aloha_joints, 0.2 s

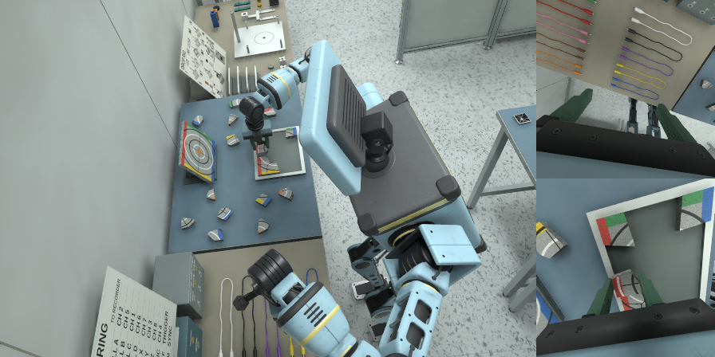R joints 88 88 -71 116 86 -84 126, 380 -465 916, 0 0 -100, -99 14 0, 43. L joints 143 54 -88 109 115 -108 59, 418 271 1172, -1 0 -100, 0 -100 0, 110. Torso joints 432. Base. Camera 372 616 2158, 1 -59 -80, -97 19 -15
[2.488, 0.944, -1.531, 1.897, 2.014, -1.890, 1.031, 1.00, 1.537, 1.536, -1.242, 2.029, 1.503, -1.468, 2.202, 0.39, 0.432, 0.000, 0.000, 0.000]

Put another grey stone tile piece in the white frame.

[2.488, 0.944, -1.531, 1.897, 2.014, -1.890, 1.031, 1.00, 1.527, 1.539, -1.248, 2.028, 1.495, -1.449, 2.182, 0.30, 0.432, 0.000, 0.000, 0.000]
